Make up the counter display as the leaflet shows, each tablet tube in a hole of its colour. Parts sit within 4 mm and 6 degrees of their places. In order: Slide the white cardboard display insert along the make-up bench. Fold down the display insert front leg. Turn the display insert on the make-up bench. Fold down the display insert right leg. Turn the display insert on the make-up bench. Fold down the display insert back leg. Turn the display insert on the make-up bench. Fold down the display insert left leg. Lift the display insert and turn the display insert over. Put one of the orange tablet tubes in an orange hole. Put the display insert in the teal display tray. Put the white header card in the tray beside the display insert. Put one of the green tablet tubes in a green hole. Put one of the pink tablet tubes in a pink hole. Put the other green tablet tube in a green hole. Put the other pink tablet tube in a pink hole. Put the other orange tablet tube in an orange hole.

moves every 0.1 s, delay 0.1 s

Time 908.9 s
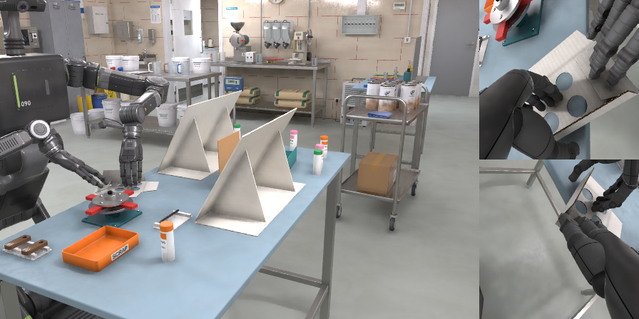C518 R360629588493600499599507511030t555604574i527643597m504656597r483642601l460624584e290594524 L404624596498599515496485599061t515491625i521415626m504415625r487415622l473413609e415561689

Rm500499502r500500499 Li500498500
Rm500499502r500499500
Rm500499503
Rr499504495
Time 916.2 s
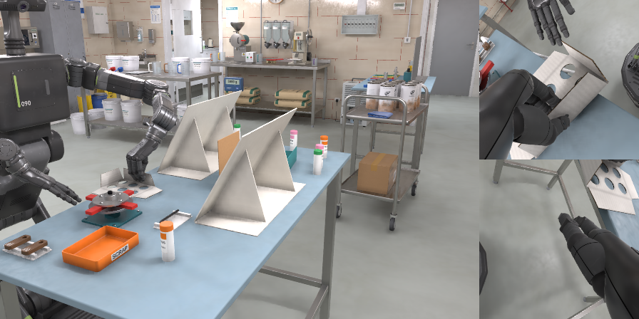C518 R342637567492600498594509532029t555604574i527643597m504654602r483640603l460624584e261574512 L413623595499600501580500560000t517456623i520444625m502448624r488452621l473449609e415563682

L505500495500519499500
L504499495500518500500
L503500496500515500500t500465478
L503499497500511500500
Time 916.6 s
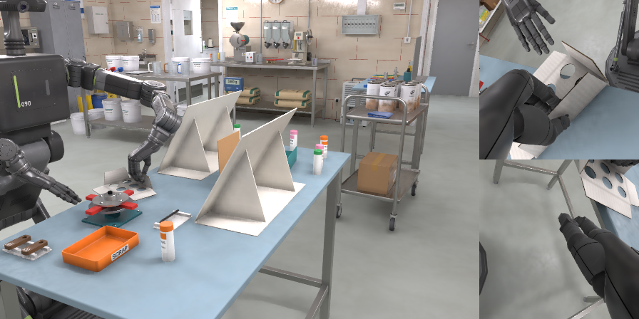C518 R342637567492600498594509532029t555604574i527643597m504654602r483642601l460624584e261574512 L415623593499600501592500538000t517456623i520444625m502448624r488452621l473449609e415563672

L501499499500506500500
hold
hold
hold
hold
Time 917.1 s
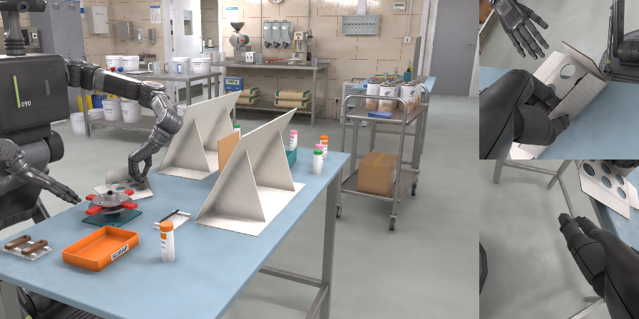C518 R342637567492600498594509532029t555604574i527643597m504654602r483642601l460624584e261574512 L416623592499600501595500531000t517456623i520444625m502448624r488452621l473449609e414563667

Lt499481491i500515493m501505497r500502499
Lt500501500i500501500m500501500r500501500
Li500499500m500499500r500499500l500499500
Lt499501500i499498500m500498500r500498500l500498500
Lt499501500i499498500m500497500r500497500l500497500
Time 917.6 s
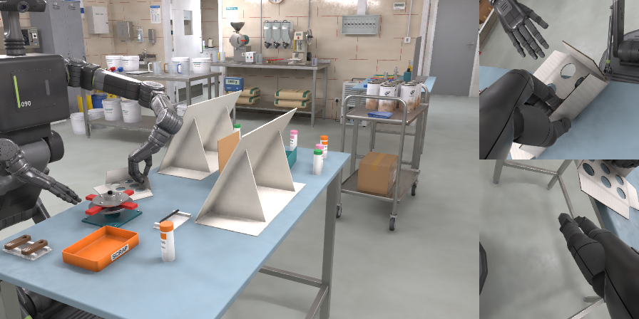C518 R342637567492600498594509532029t555604574i527643597m504654602r483642601l460624584e261574512 L416623592499600501595500531000t517459624i521443626m502448624r488451622l473448609e414563667

Lt499502500i500497500m500497500r500496500l500496500
Lt499510500i500491499m500490500r500489500l500489500
Lt499516501i500487500m501485501r500485500l499486500
Lt499520501i500484500m501484501r500482500l499481500
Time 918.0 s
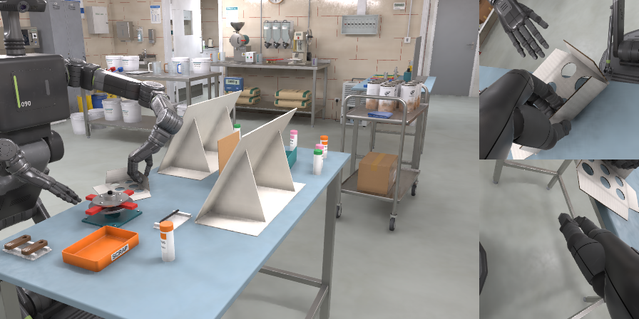C518 R342637567492600498594509532029t555604574i527643597m504654602r483642601l460624584e261574512 L416623592499600501595500531010t516464624i520437625m502441624r488444621l473441609e414563667

Lt499520501i500483501m501483501r500482500l499483501
Rr500499500 Lt499517500i501485500m501484500r500480500l499481500
Rr499503496 Li501491500m501488500r500486500l501487500
Lt500506500
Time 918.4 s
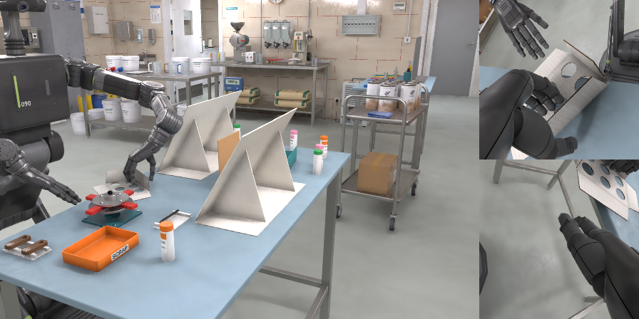C518 R342637567492600498594509532029t555604574i527643597m504654602r483640603l460624584e261574512 L416623592499600501595500531053t515487625i521417626m503420625r488420622l471418610e414563667

hold
Rr500504495
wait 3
L499499502500499499500
L496499504501498498500
L494498506501496497500
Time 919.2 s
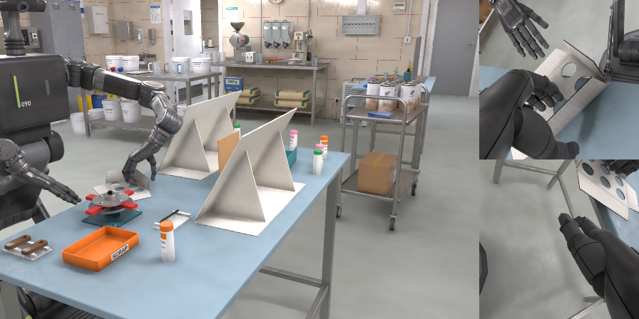C518 R342637567492600498594509532029t555604574i527643597m504654602r483642601l460624584e261574512 L416623592500600501595500531060t515491625i521416626m504416625r488416622l472413610e414563667

Rr500499500 L491498507502493496500
Rr500503496 L490497508502492495500
L491497508502492495500
Rr499505494 L492497507502491495500e503492513
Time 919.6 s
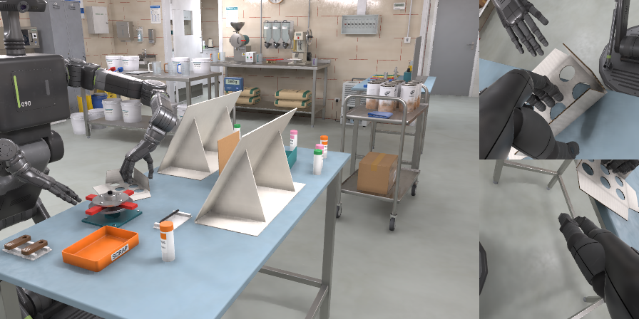C518 R342637567492600498594509532029t555604574i527643597m504654602r483640603l460624584e261574512 L413623595505600504592494539060t515491625i521416626m504416625r488416622l472413610e415562673

L492498505502491496500
L493498504502491495500
Rr500499500 L494498503502492495500
Rr500503496 L497498503502493496500
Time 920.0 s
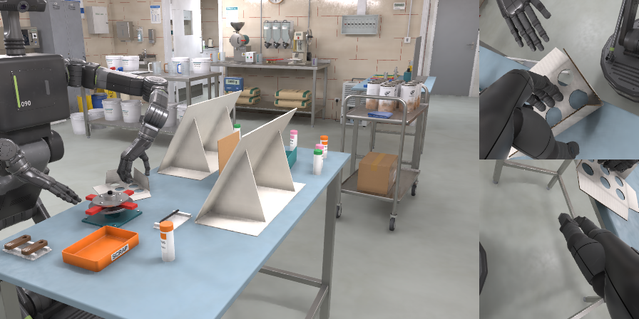C518 R342637567492600498594509532029t555604574i527643597m504654602r482642601l460624584e261574512 L410622597511599508586487549060t515491625i521416626m504416625r488416622l472413610e416559678

L498501502501496498500
hold
hold
L500500501
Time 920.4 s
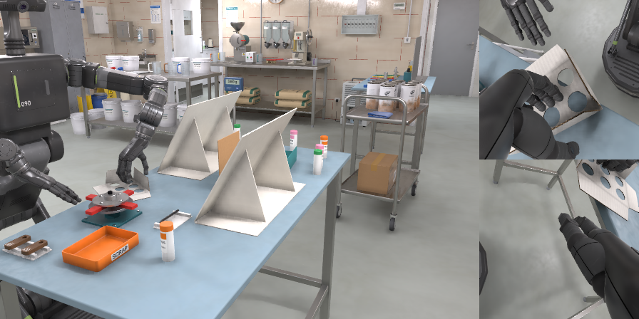C518 R342637567492600498594509532029t555604574i527643597m504654602r483642601l460624584e261574512 L409622597514598510582483555060t515491625i521416626m504416625r488416622l472413610e416558679

hold
hold
R504500502r500499500
R510501504500499500500r500503496 L500500501499500501500
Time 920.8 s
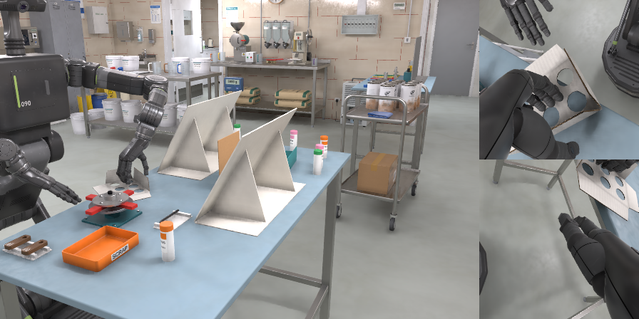C518 R342637567492600498594509532029t555604574i527643597m504654602r483642601l460624584e261574512 L409622597514598510582483555060t515491625i521416626m504416625r488416622l472413610e416558679

R517502508 L501501502498501503500
R520503511500499500500 L502501502497502504500
R521502514 L502501502497502504500
R519500515499499500500 L502501502497502504500
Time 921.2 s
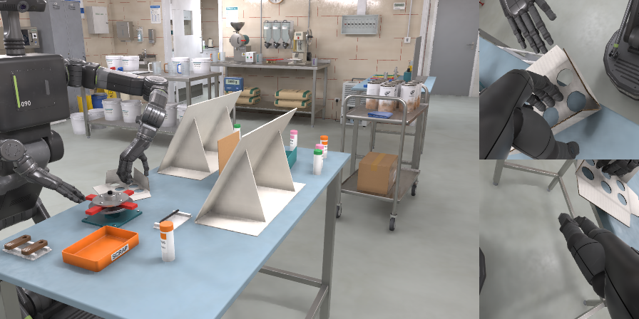C518 R348638570492600498594509533029t555604574i527643597m504654602r483642602l460624584e267578513 L409623598511599508583487554060t515491625i521416626m504416625r488416622l472413610e416560680

R514499515
R509499513 L500500502499501502500
R504499507
hold
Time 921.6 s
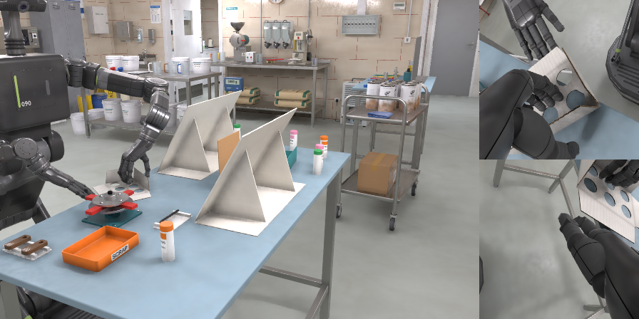C518 R354638575491600497594509534029t555604574i527643597m504654602r483642601l460624584e275584515 L410623598507600505585492552060t515491625i521416626m504416625r488416622l472413610e416561680

R500499500
L500499500
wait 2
R499499501 L499501501
L499505501
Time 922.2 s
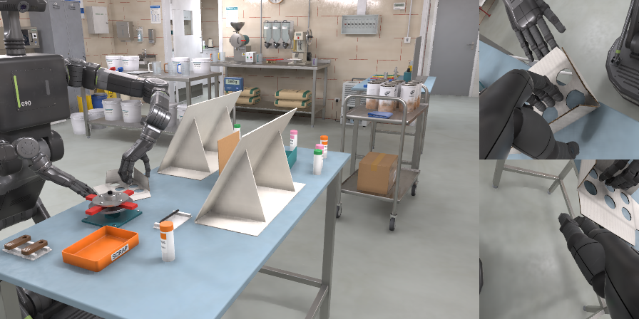C518 R355638576491600497594509534029t555604574i527643597m504654602r483642601l460624584e276584516 L410624598506600505585492552060t515491625i521416626m504416625r488416622l472413610e416561680

L499508501
L499508501
Rr500499500 L500509501500500500500
Rr499503496 L500508501i499499500
